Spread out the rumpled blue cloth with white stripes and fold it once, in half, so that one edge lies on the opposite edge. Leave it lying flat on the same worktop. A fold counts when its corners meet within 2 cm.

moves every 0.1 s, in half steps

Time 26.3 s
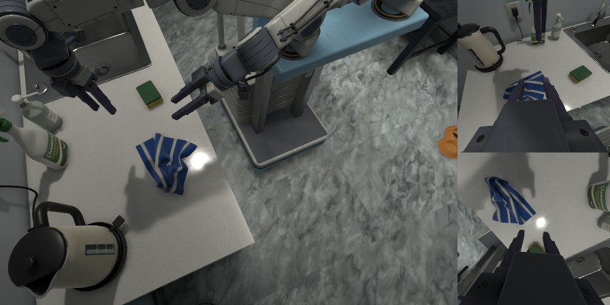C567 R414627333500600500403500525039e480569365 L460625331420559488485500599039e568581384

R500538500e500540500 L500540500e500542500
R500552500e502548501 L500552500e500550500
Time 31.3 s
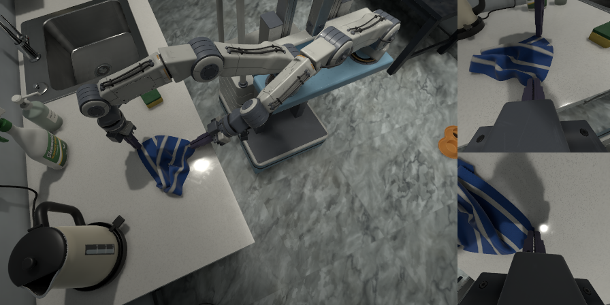C567 R414678330501600496403502526002e479618364 L461677331419557489486500599002e569629383

R501402475484504526500 L505410508498500508500
R502388466484504526500 L505400508499500509500
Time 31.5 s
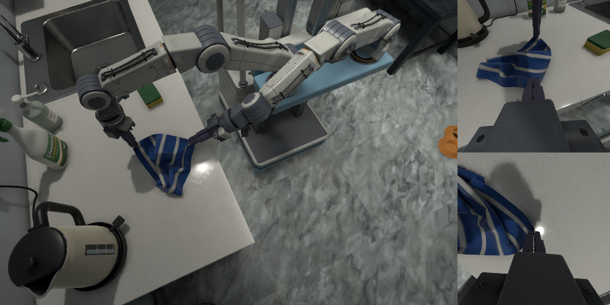C567 R414670328494599491404496527002e483611366 L461670331418556488486500599002e570625384

R502382459484504526500 L507396511499500509500
R503382453484504526500 L507398511499500509500
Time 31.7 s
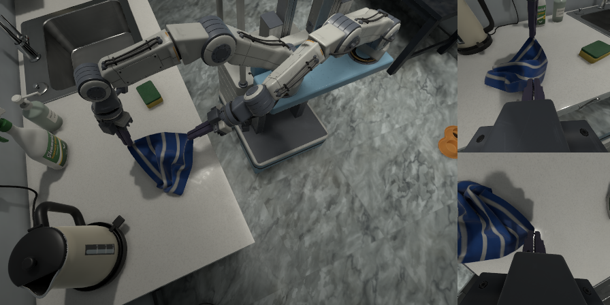C567 R414661325487598487405491529002e487605367 L462661332416553488486500599002e571621385

R502382447482504526500 L509400512499502509500
R503382448482502526500 L509400512499502509500
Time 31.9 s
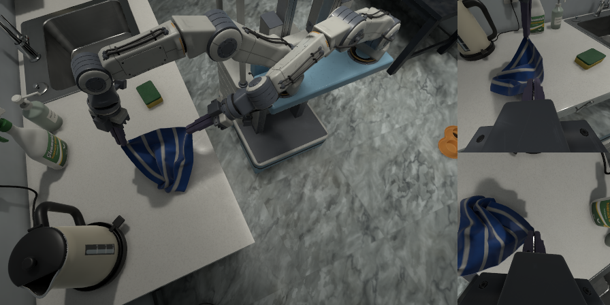C567 R414651321479596483406485530002e490602367 L462654333415551488486500599002e573617386

R502382450484502526500 L507398511499500509500
R502380454484504526500 L507394511499500509500
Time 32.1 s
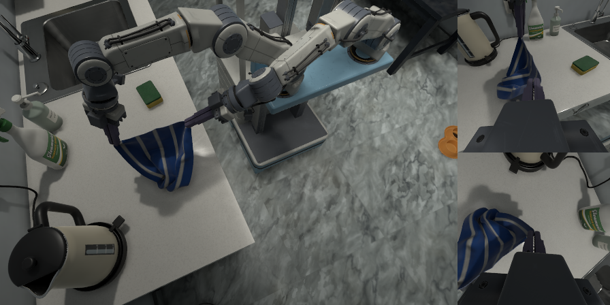C567 R414642317472594479407480531002e493599366 L463645334414549488486500599002e575614387

R501380461484504526500 L505392510499500509500
R502384471484504526500 L505396508499500509500
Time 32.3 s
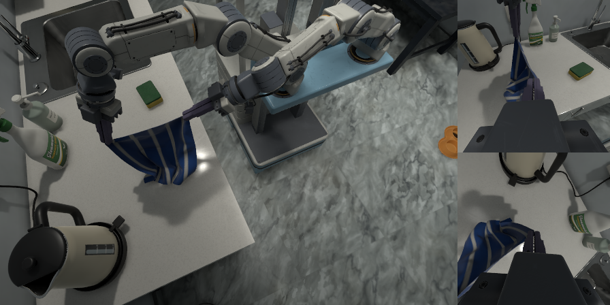C567 R414632313465590475409474534002e496597366 L463637335413547488486500599002e576612388

R502394478483504527500 L501402505498500511500
R502412485483504527500 L501418503498500511500
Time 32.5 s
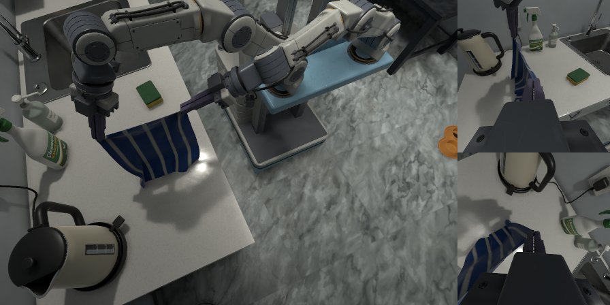C567 R414624312458586471412469536002e498595367 L464629335411545488486500599002e576610389

R502432489484504526500 L501434503
R500456496489502519500 L502458501499500506500
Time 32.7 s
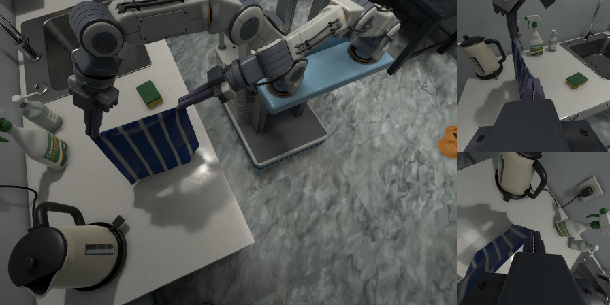C567 R415618311452582468415465538002e502591368 L464623335410543488486500599002e577610389

hold
hold
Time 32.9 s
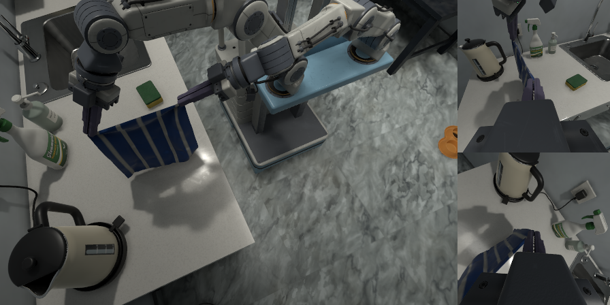C567 R415617311450580467416463539002e505589370 L464622335410542488486500599002e577610389

hold
hold
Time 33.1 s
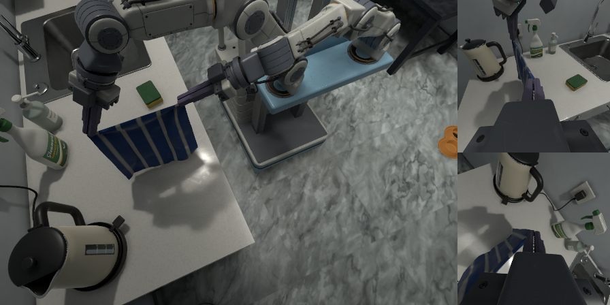C567 R415616311450580467416463539002e505589370 L464622335410541487486500599002e577610389

hold
hold
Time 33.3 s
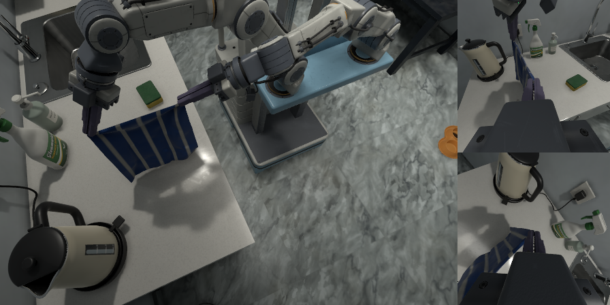C567 R415616311450580467416463539002e505589370 L464622335410541487486500599002e577610389

hold
hold
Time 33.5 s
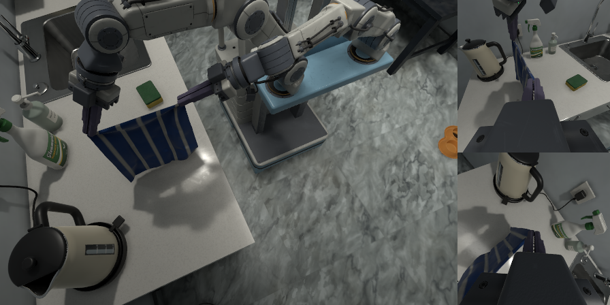C567 R415616311450580467416463539002e505589370 L464622335410541487486500599002e577610389

hold
hold
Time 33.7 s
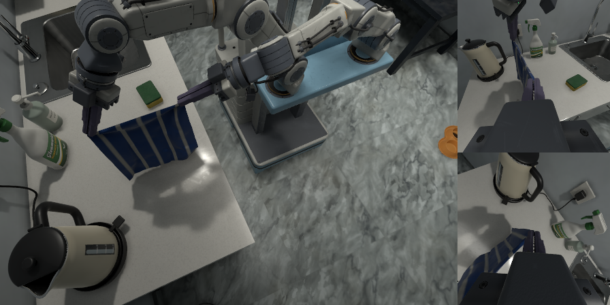C567 R415616311450580467416463539002e505589370 L464622335410541487486500599002e577610389

hold
hold
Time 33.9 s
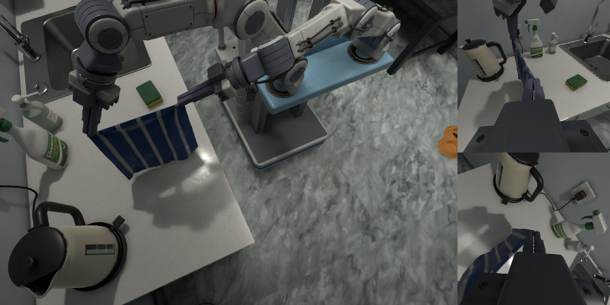C567 R415616311450580467416463539002e505589370 L464622335410541487486500599002e577610389

hold
hold
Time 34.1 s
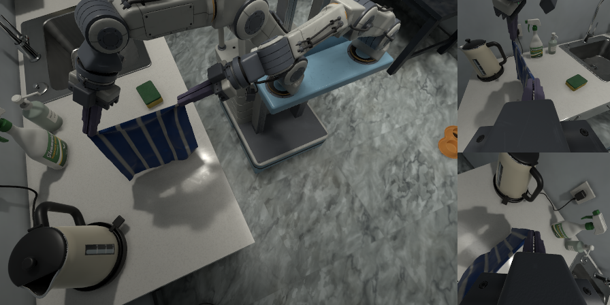C567 R415616311450580467416463539002e505589370 L464622335410541487486500599002e577610389

hold
hold
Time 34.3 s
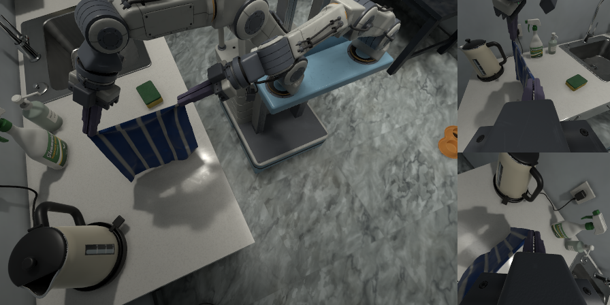C567 R415616311450580467416463539002e505589370 L464622335410541487486500599002e577610389

hold
hold
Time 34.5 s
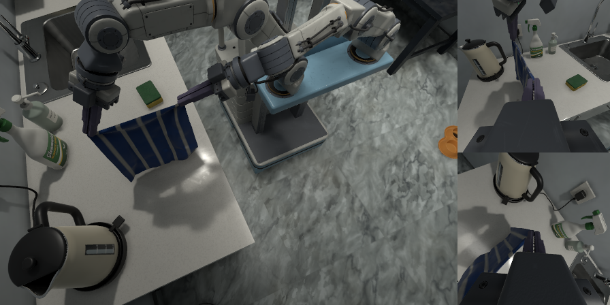C567 R415616311450580467416463539002e505589370 L464622335410541487486500599002e577610389

hold
hold
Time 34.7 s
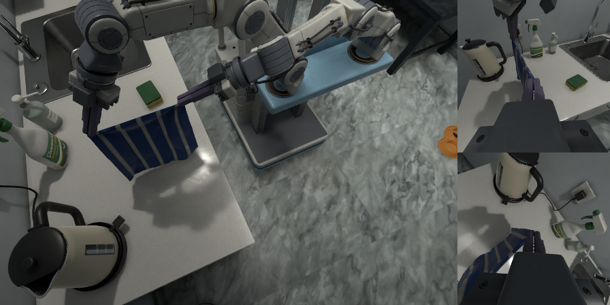C567 R415616311450580467416463539002e505589370 L464622335410541487486500599002e577610389

hold
hold
hold
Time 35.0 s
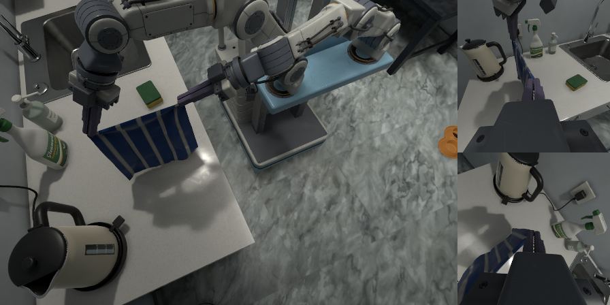C567 R415616311450580467416463539002e505589370 L464622335410541487486500599002e577610389

R507518481499500497500 L510512483501492498500
R517538461499500495500 L521526466502486497500
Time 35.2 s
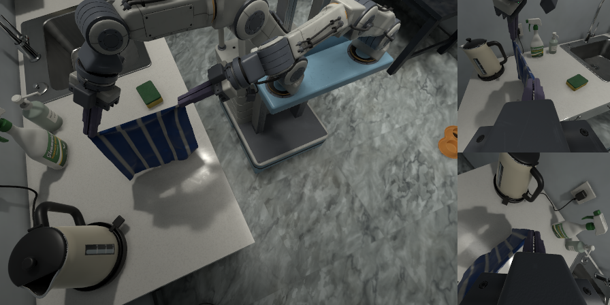C567 R415618310450580467415464539002e505589370 L464623334410542486484500599002e577610389

R527562439498498492500 L532544444502480497500
R532574428498498492500 L537558436503476495500
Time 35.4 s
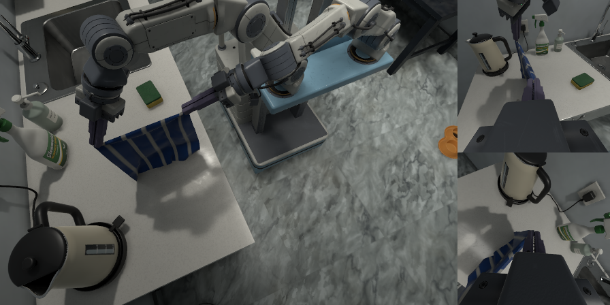C567 R417623305452581466414466539002e505590368 L467626329412543481479499598002e578608389

R535582423498498492500 L538568430503476495500
R536588421498498492500 L539574428503476495500
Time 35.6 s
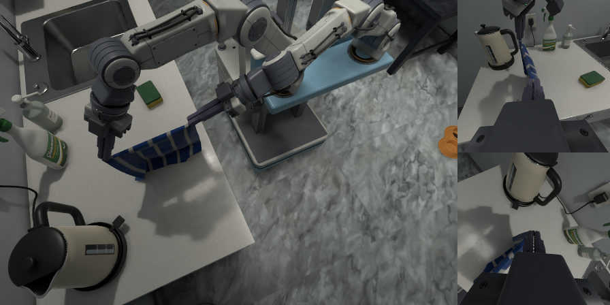C567 R420629298454582465413468539002e506590366 L470632324414544476472499596002e579608388

R538590422498498492500 L538578430501476494500
R540590423498498492500 L537582431501476494500
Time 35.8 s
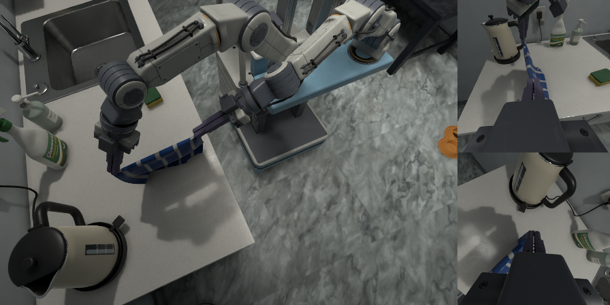C567 R423637292457583465412470538002e506592363 L473638318416545471466499594002e580608387

R540590423498498492500 L537582431501474494500
R540590423498498492500 L535582430502476497500
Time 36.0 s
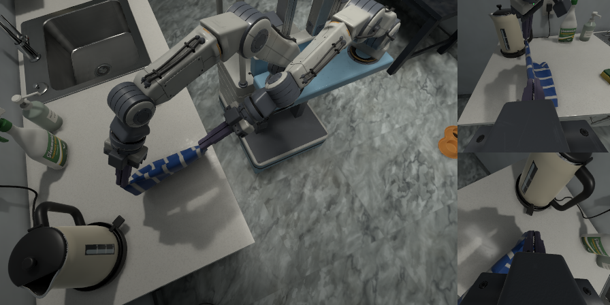C567 R426644286459584464412473538002e506593360 L476645312419547465460499592002e580609386

R537590424498498492500 L534582432502476497500
R537590424498496492500 L534582432502476497500
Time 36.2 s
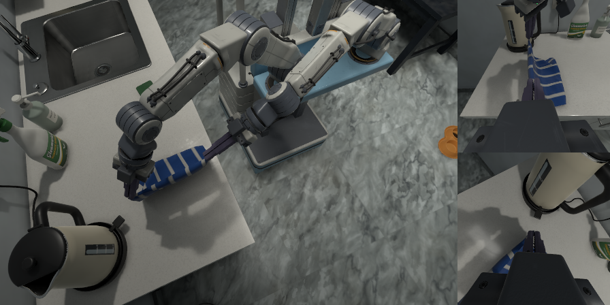C567 R429651280461585464411475538002e505595356 L478652307422548460454498589002e580611384

R538590422496496491500 L534582432503476495500
R539588421496498491500 L535580430501476494500
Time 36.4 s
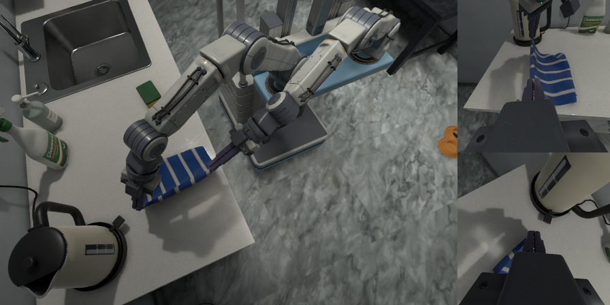C567 R432659273464585463410478537002e505599353 L481658301425549456448498586002e580614382

R540584419498498492500 L538580427503476495500
R541582417498498492500 L539578425503474495500
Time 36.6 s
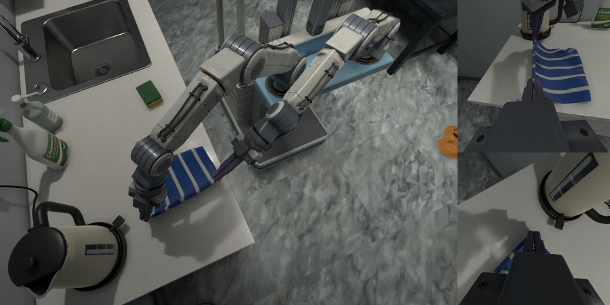C567 R436666267466586462409480536002e504602348 L484665295429551451443499582002e579618379

R540576419498498492500 L540574423502474497500
R540568423496498491500 L538566427500476496500
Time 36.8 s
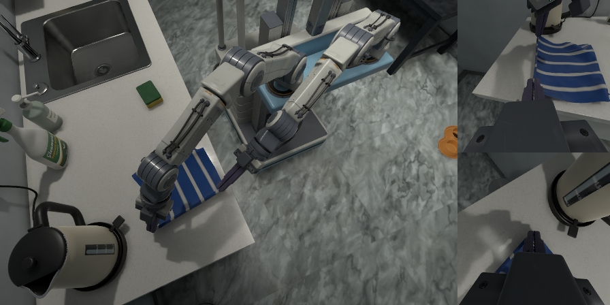C567 R439672260468587462408482536002e504607344 L487671289433552447437499578002e578622377

R533556434496498491500 L534554436500476496500
R528542447497498493500 L528542447500478496500
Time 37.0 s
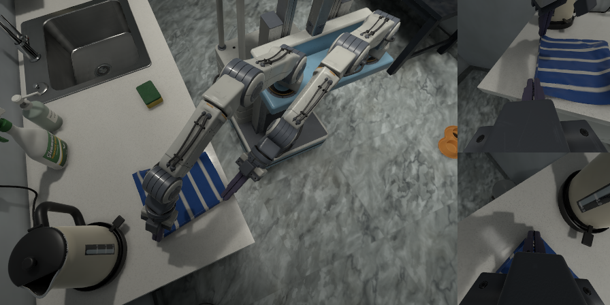C567 R442677255471587461408485536002e503612340 L490675284437553443432499573002e578627375

R517526464498498496500 L519524465502482497500
L511512481
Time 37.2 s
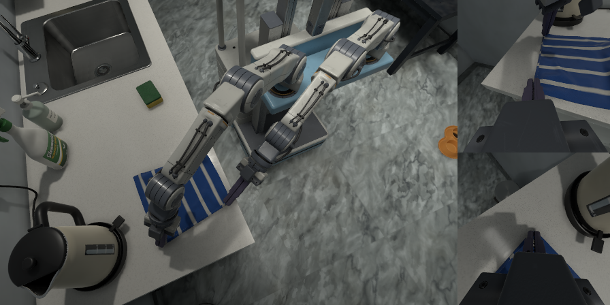C567 R443679252472587460407486535002e503615337 L491677281441554440429500570002e577631373

hold
hold
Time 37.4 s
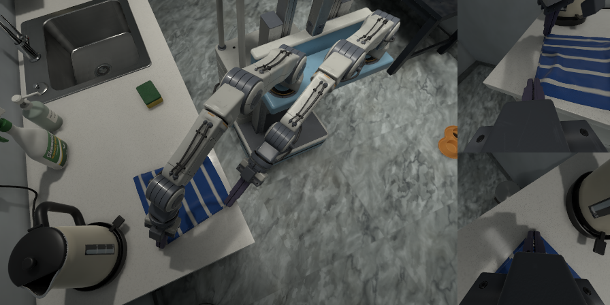C567 R443679252472587460407486535002e503616337 L491677280442554439428500569002e577632373

R500500500
hold
R497490510 L498492508499504502500
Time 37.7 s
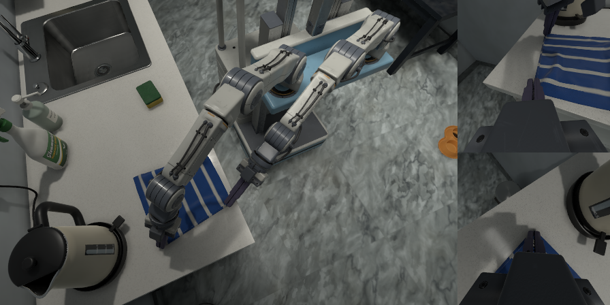C567 R443679251472587460407486535002e503616337 L491678280442554439428500569002e577632373

R487472525501502503500 L489476522498512503500
R477450545500502507500 L482452538497520505500
